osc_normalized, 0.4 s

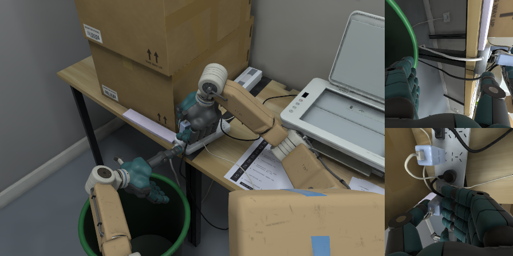R 603 -392 834, 31 3 -95, -94 20 -29, 23, tips 0 -55 181, 43 -6 174, 14 -6 174, -14 -6 174, -43 -6 174. L 620 -275 709, -16 -84 -52, -9 -51 86, 156, tips 0 96 180, 43 -93 183, 14 -93 183, -14 -93 183, -43 -93 183. Camera 67 212 1632, 47 -54 -69, -76 -65 -1

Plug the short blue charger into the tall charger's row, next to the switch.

[0.003, 0.007, 0.015, 0.000, -0.009, -0.006, 0.89, 0.000, 0.000, 0.000, 0.000, 0.000, 0.000, 0.000, 0.000, 0.000, 0.000, 0.000, 0.000, 0.000, 0.000, 0.000, 0.002, -0.001, 0.006, 0.000, 0.000, 0.000, -1.00, 0.000, 0.000, 0.000, 0.000, 0.000, 0.000, 0.000, 0.000, 0.000, 0.000, 0.000, 0.000, 0.000, 0.000, 0.000]
